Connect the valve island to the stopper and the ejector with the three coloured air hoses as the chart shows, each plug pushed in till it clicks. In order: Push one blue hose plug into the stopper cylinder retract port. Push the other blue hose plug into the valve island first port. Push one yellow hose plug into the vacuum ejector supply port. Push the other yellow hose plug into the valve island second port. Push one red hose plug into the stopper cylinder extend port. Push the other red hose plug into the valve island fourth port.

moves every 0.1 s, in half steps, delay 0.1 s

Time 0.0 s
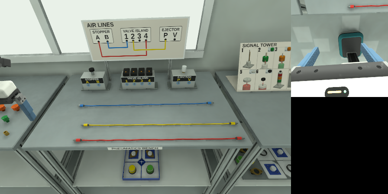C540 R395592331500600500600500505110e433500253

hold
B502500497
B508500489
B516500477
R502502505 B524499462
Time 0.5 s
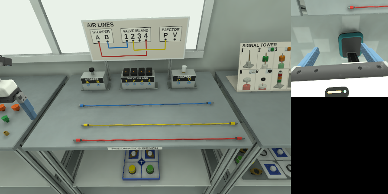C540 R396592335500600500600500504110e434500257

B531499449
B538498436
B543497425
R503502503 B546496416
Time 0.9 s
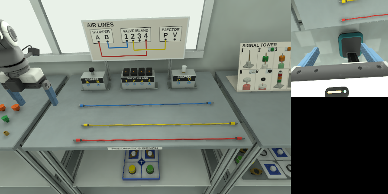C540 R411592356500600500600500492110e439500273

B548495411
B551492408
B550492408
R502500501 B547493411
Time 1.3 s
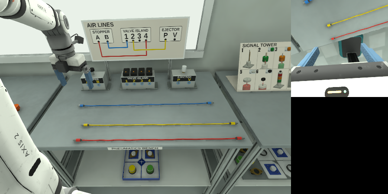C540 R440592381500600499596500471110e449500294

B545489424
B542486442
B533489452
R487496495 B527486469
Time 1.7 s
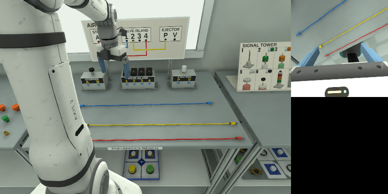C540 R471592397500600499587500451110e462500310

B521483490
R502500501 B514483496
hold
R495498496
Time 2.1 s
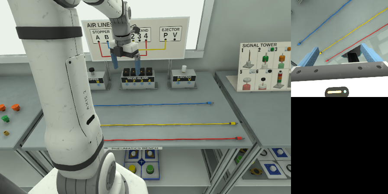C540 R477592402500600499586500448110e465500315

hold
hold
hold
R500500500
